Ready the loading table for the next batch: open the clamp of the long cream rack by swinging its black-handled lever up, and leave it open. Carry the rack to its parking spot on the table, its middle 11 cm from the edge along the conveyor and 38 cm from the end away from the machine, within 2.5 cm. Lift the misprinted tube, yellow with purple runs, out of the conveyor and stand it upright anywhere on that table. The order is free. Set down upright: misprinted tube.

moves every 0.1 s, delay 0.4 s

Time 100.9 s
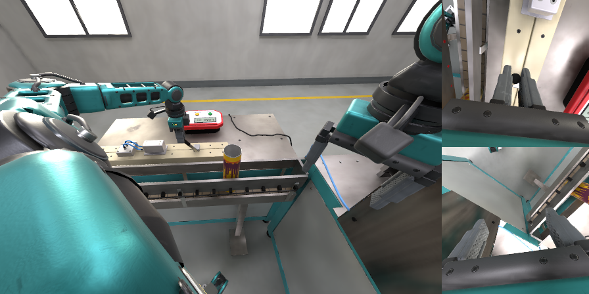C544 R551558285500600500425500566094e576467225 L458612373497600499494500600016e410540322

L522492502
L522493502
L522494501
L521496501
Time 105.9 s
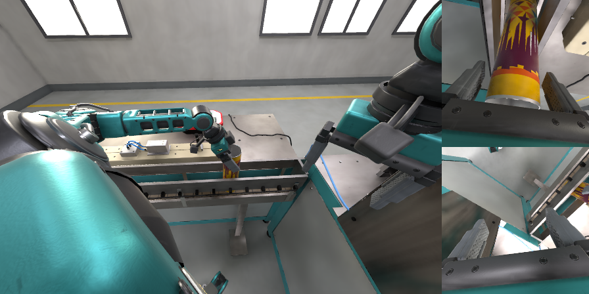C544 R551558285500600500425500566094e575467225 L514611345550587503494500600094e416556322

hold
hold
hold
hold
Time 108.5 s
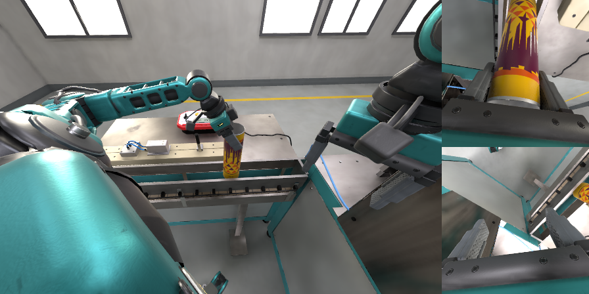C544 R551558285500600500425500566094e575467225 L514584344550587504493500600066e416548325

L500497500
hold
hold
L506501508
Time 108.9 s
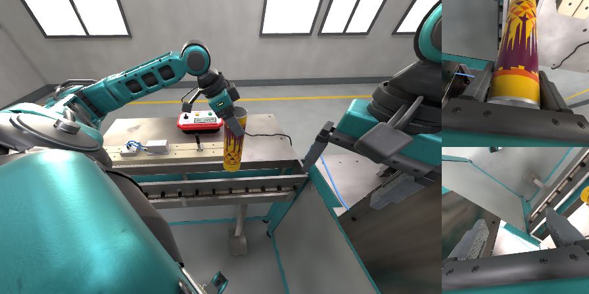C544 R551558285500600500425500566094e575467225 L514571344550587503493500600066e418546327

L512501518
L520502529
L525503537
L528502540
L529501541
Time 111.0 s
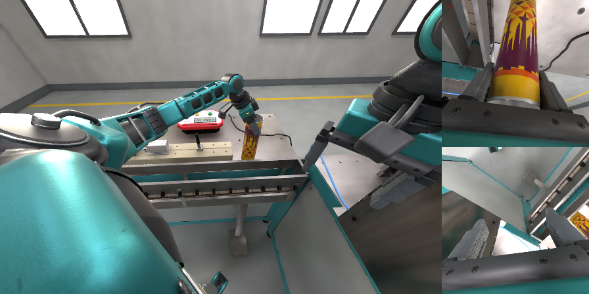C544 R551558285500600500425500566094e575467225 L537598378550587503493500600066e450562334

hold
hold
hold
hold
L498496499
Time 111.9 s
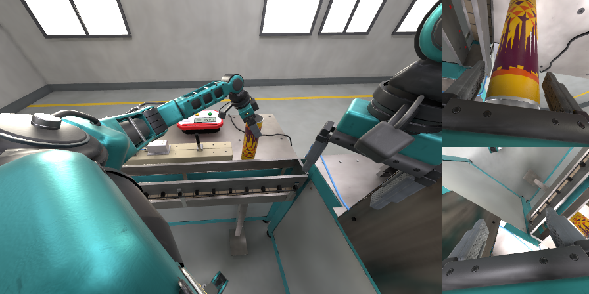C544 R551558285500600500425500566094e575467225 L537598378550587503493500600094e450562334

L484467499
L484468498
L486469499
L489474499
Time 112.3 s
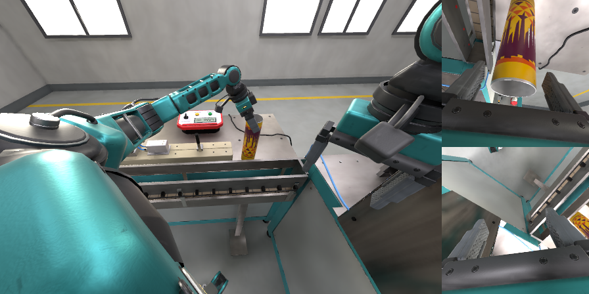C544 R551558285500600500425500566094e575467225 L533590378550587503493500600094e447559334

L491482500
L494489500
L498496500
hold
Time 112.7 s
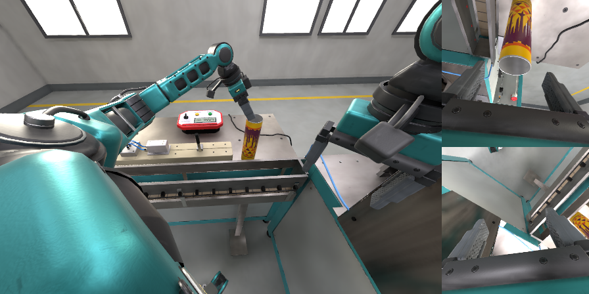C544 R551558285500600500425500566094e575467225 L526576377550587504493500600094e442554336

hold
L500500500
hold
hold
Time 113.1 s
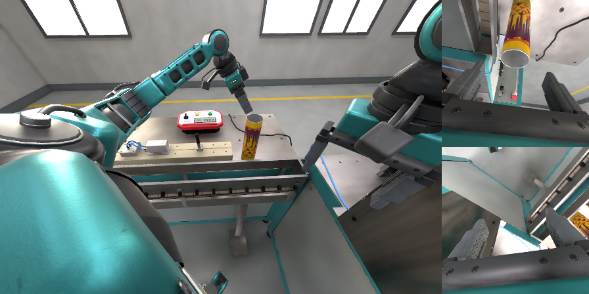C544 R551558285500600500425500566094e575467225 L524570377550587503493500600094e441552336

hold
hold
hold
hold
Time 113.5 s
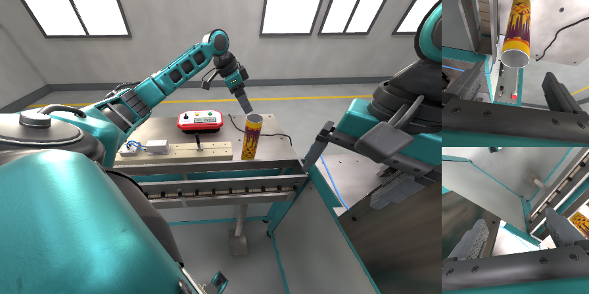C544 R551558285500600500425500566094e575467225 L524570377550587503493500600094e441552336

hold
hold
hold
hold
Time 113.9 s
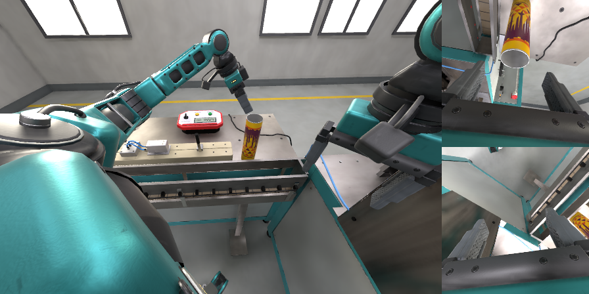C544 R551558285500600500425500566094e575467225 L524570377550587503493500600094e441552336

done
